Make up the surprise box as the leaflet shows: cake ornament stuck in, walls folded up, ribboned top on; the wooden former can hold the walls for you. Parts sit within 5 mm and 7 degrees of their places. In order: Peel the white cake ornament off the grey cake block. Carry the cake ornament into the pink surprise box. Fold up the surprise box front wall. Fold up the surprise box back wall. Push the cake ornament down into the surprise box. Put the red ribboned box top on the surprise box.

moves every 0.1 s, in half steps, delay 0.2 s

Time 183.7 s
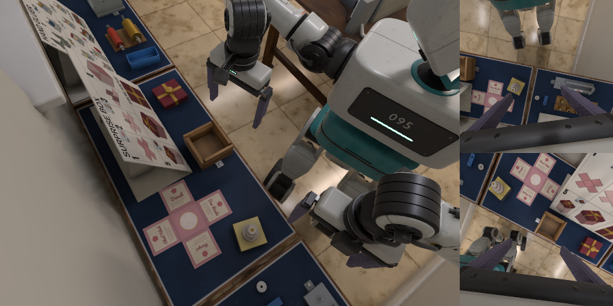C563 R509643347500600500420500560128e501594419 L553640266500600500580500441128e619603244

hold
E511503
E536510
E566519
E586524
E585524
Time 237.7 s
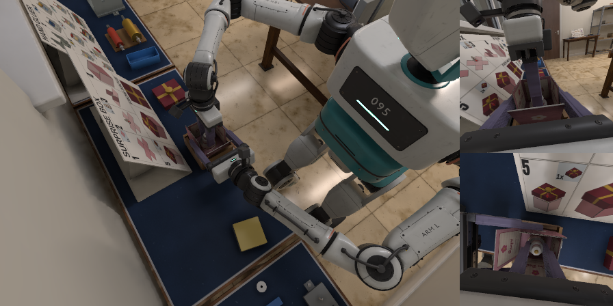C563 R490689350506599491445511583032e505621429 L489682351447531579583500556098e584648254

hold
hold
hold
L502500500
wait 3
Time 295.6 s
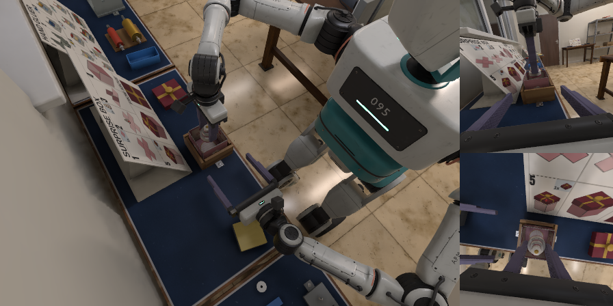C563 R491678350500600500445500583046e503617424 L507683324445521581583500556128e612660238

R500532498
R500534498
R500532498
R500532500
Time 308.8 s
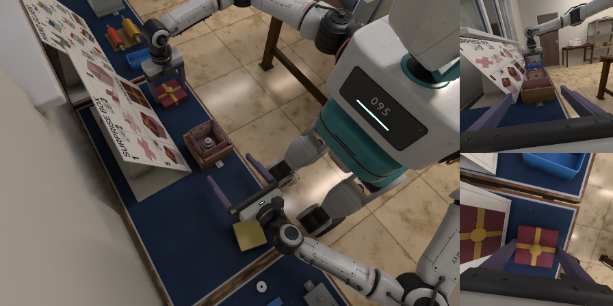C563 R453701405500600500580500561098e515622445 L507683324445521581583500556128e612660238

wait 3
R500496500
R500492500
R498484498
R498478498
R500472498
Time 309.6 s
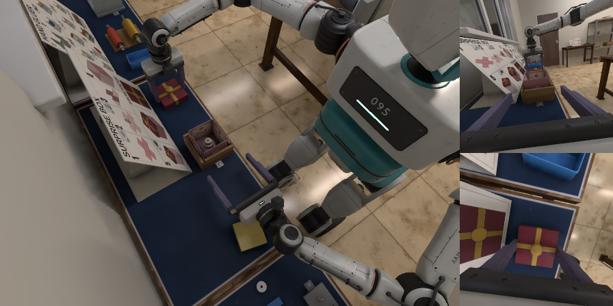C563 R453700405500600500580500561098e515622445 L507683324445521581583500556128e612660238

R502466498
R505460495
R506456489
R509454485502502502500
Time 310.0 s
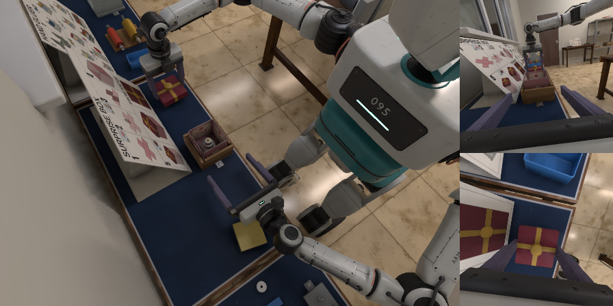C563 R453693404500600500580500560098e515620446 L507683324445521581583500556128e612660238

R514454480
R522454474
R525454466500500500500
R529458459500502502500
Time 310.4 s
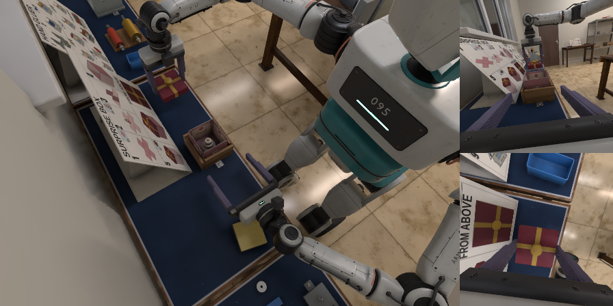C563 R455684401499600500580501560098e515619446 L507683324445521581583500556128e612660238

R531464455e497486493
R534468450
R537472446500500500500
R540478445500502500500
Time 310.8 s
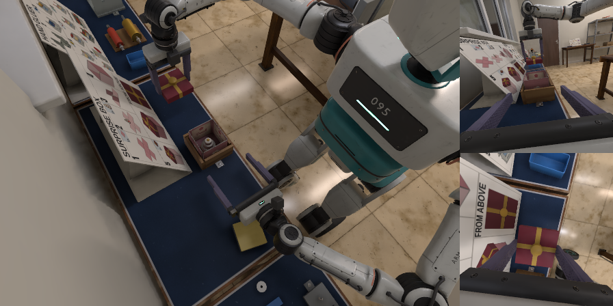C563 R462674392497600501581502559098e514616445 L507683324445521581583500556128e612660238

R538480444500502502500
R538484442
R540488441500502500500
R542494441500502500500
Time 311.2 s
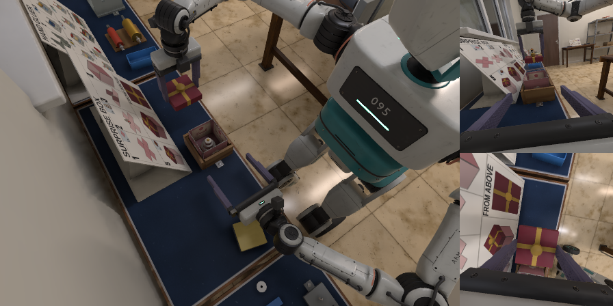C563 R470669380496600501581503558098e511615441 L507683324445521581583500556128e612660238

R542498443500502502500
R539500447e485490473
R537502448
R534504452500500500500
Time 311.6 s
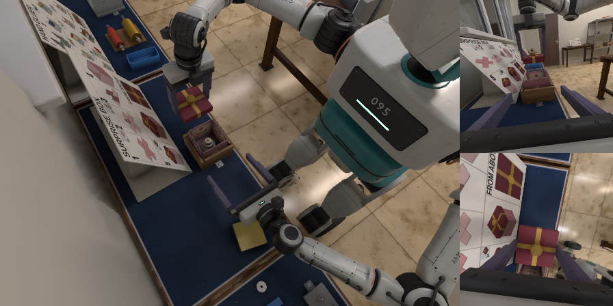C563 R479668367495600501582504557098e508614435 L507683324445521581583500556128e612660238

R534508454500502502500
R531510457
R526512462
R520518469500500500500
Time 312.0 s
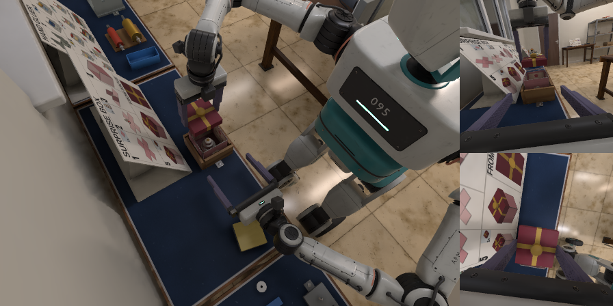C563 R487669357494600502583505556098e504613428 L507683324445521581583500556128e612660238

R517520475
R512520482
R509518487
R505514493
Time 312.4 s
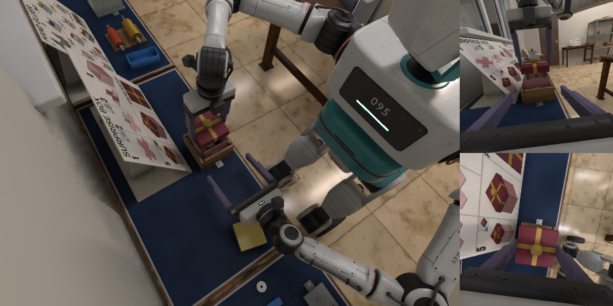C563 R491673350493600502583505556098e502614423 L507683324445521581583500556128e612660238

R503510496500500502500
hold
hold
hold
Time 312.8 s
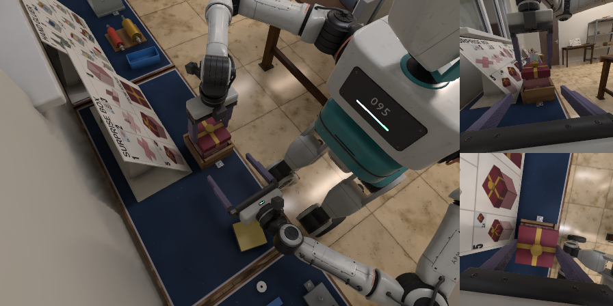C563 R492676349493600502583505556098e502615422 L507683324445521581583500556128e612660238

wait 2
R500500502
R500502502500502500500
R500504500
R498506500
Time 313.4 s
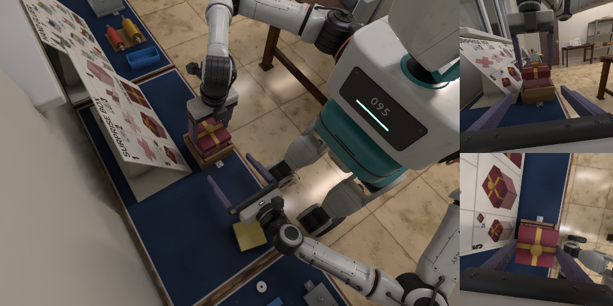C563 R492676349493600501583505555098e502615423 L507683324445521581583500556128e612660238

R498504502
R498502502
R498502502
R496502501
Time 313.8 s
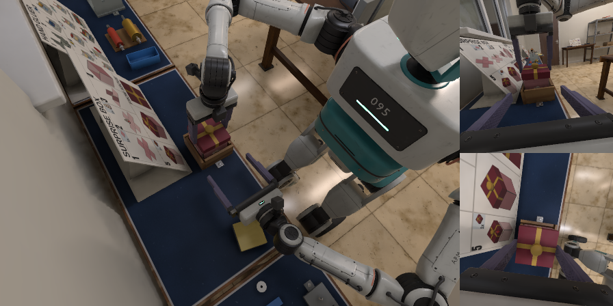C563 R492677349493600502583505555098e502615423 L507683324445521581583500556128e612660238

R495502503
hold
R498500502
hold
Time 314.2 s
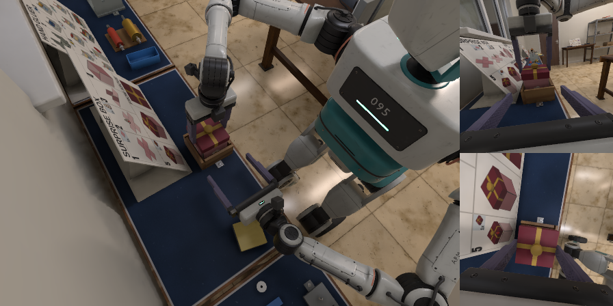C563 R491677350493600501583505555098e502615423 L507683324445521581583500556128e612660238

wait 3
R498500500500500498500
R498502500498500498500
R500502500499500496500
R500502500
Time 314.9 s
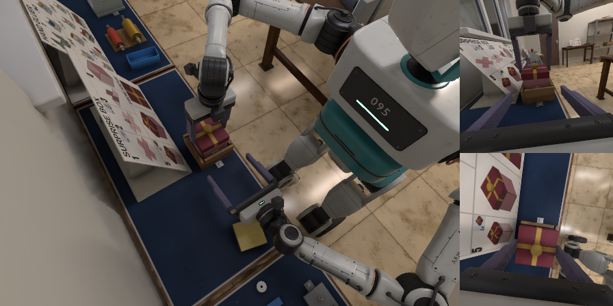C563 R491677350494600502583504555098e502616423 L507683324445521581583500556128e612660238

R500502498499500496500
hold
R500502500498500498500
R500502500498500498500
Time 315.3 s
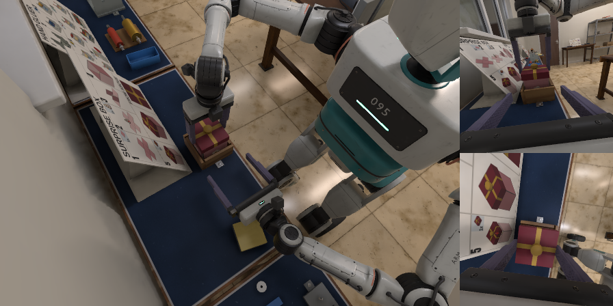C563 R491678349497600501583502555098e502616423 L507683324445521581583500556128e612660238

R500504500501500496500
hold
R500504500500500498500
hold
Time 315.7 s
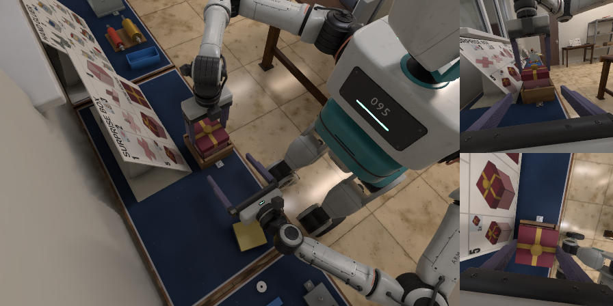C563 R491678349499600500583500555098e502616423 L507683324445521581583500556128e612660238

R500504502
hold
hold
hold
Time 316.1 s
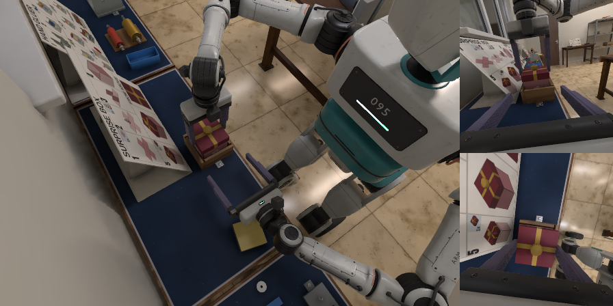C563 R491679350500600500583500555098e502617423 L507683324445521581583500556128e612660238

hold
R500502500
hold
R500504500
R500504498
R500506498
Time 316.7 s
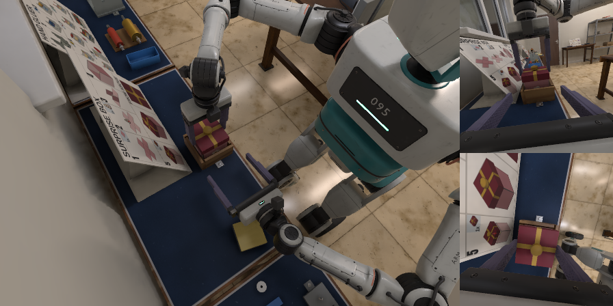C563 R491680350500600500583500555098e502617423 L507683324445521581583500556128e612660238

R500506500
R500508500
R500506500
R500506500
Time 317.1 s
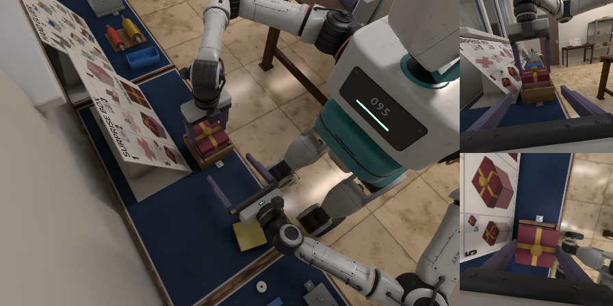C563 R491681349500600500583500555098e502617423 L507683324445521581583500556128e612660238

R500506500
R500506500
R500504500
R500504500
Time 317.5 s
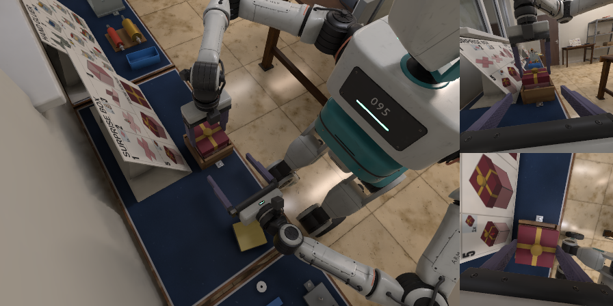C563 R491682349500600500583500555098e502618423 L507683324445521581583500556128e612660238

R500504500
R500504500
R500504500
hold
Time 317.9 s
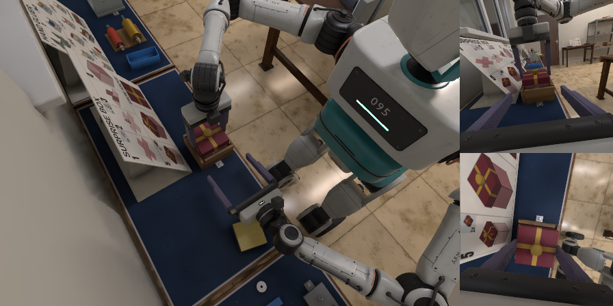C563 R491683349500600500583500555098e502618423 L507683324445521581583500556128e612660238

R500504500
hold
R500506500500500500500
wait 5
R500506502
hold
R500508500
R500510500
hold
hold
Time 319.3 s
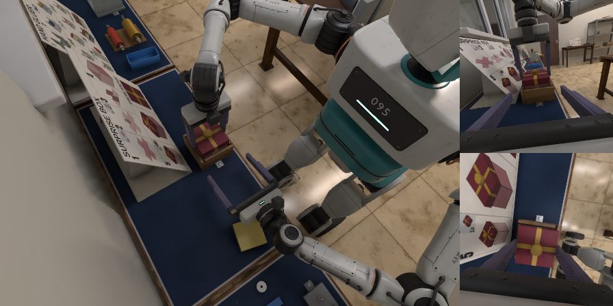C563 R491683349500600500583500555098e502618423 L507683324445521581583500556128e612660238

hold
R500512500
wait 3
R500510500
R500508500500500500522
R500506500
R500504500
hold
R500502502
hold
R500498500
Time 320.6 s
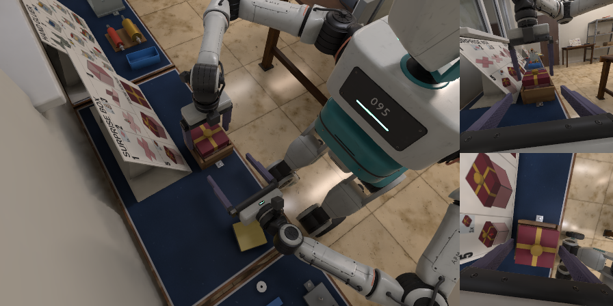C563 R491684349500600500583500555120e502618423 L507683324445521581583500556128e612660238

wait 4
R500500498
hold
hold
hold
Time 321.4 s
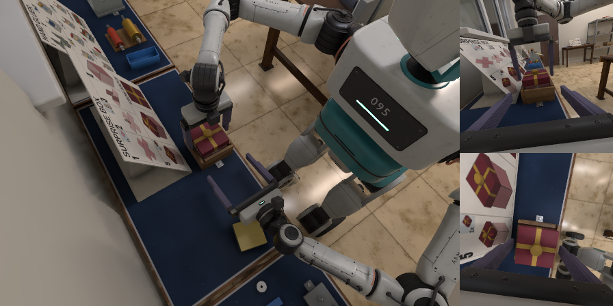C563 R491684349500600500583500555120e502618423 L507683324445521581583500556128e612660238

R500496500 L500498498
R500490500 L502494498
R500482500 L505490495
R500476500e500482498 L505486493
R500468500e500480498 L505482493
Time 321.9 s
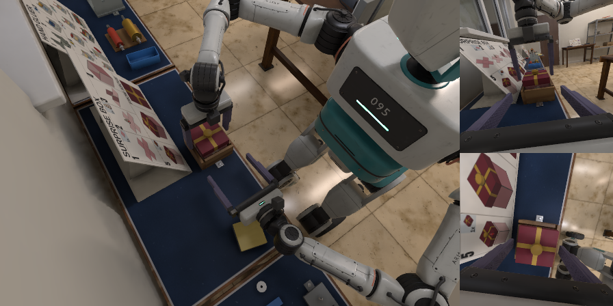C563 R491682349500600500583500555120e502618423 L507682324445521581583500556128e612659237

R500462502500500500508 L506480491
R502456502 L506478489
R502452500 L506474489
R504452503 L508474489
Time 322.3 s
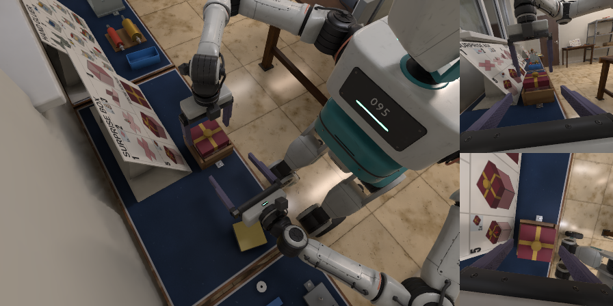C563 R491675349500600500583500555120e503614423 L508678322445521581583500556128e614657235

R503452507 L509476487
R504454509 L511476488
R506456511 L509476487
R507460514 L507476487
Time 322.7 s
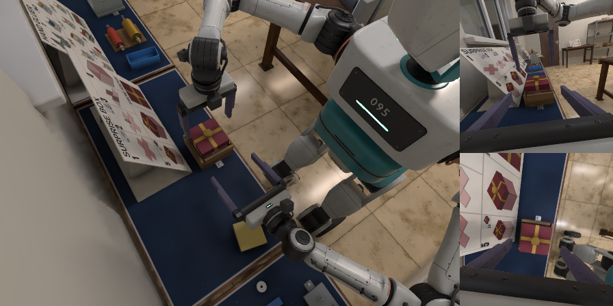C563 R492664350500600500583500555128e503611423 L510673319445521581583500556128e616653232

R509466518 L506476491
R508474520 L506480491
R508482520 L505484493
R507490514 L503490496
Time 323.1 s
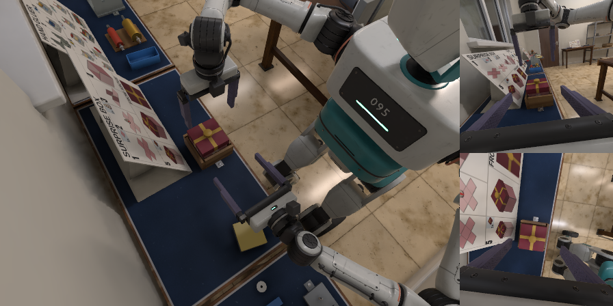C563 R493656354500600500584500555128e504608426 L512668317445521581583500556128e617650230

R504494509 L502494498
R501496504 L500496498
hold
hold
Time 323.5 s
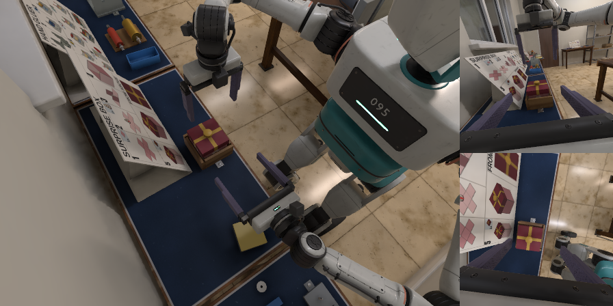C563 R495653357500600500583500555128e505608428 L513665316445521581583500556128e618649229

hold
hold
hold
hold
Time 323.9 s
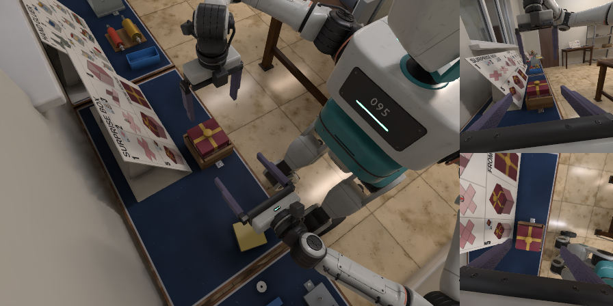C563 R495653357500600500583500555128e505608428 L513665316445521581583500556128e618649229

hold
hold
hold
hold
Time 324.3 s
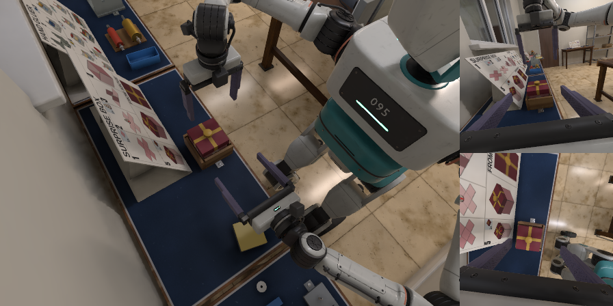C563 R495653357500600500583500555128e505608428 L513665316445521581583500556128e618649229

done
